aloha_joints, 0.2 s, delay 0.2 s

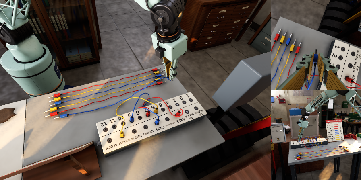R joints 43 38 85 15 45 -65, 748 -590 173, 29 -2 -96, 20 -98 8, 13. Torso joints 15. Base. Camera 361 -997 700, 27 56 -79, 93 -38 5
[0.754, 0.655, 1.484, 0.259, 0.790, -1.132, 0.07, 0.015, 0.000, 0.000, 0.000]

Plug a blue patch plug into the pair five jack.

[0.679, 0.760, 1.181, -0.081, 1.160, -0.942, 0.00, 0.015, 0.000, 0.000, 0.000]
